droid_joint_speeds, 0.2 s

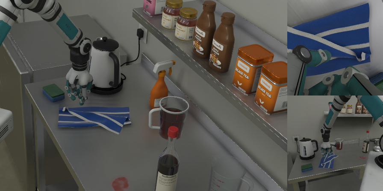R joints 20 35 106 0 39 -67, 550 -177 956, 0 0 -100, 68 73 0, 32, tips 0 -24 147, -21 7 88, 14 20 147, -14 19 147, 14 5 112. Torso joints 765. Camera -972 -831 2060, 81 20 -54, 29 -95 8

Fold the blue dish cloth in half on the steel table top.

[0.45, 0.10, -0.21, -0.02, 0.11, -0.26, 0.80, 0.000, 0.000, 0.000, 0.000, 0.000, 0.000, 0.000, 0.000, 0.000, 0.000, 0.000, 0.000, 0.000, 0.000, 0.000, 0.000]
